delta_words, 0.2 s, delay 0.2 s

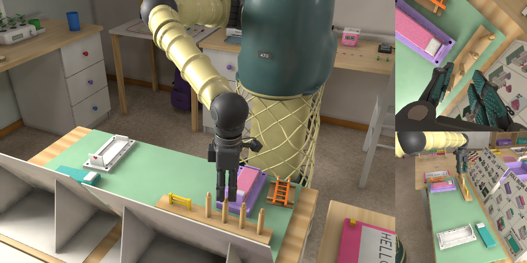R 71 627 737, 1 100 0, -9 1 -100, 40. Camera 774, 0 52 85, 100 1 0

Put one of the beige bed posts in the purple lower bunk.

R left 1 down 5 near 1 tipaway 0
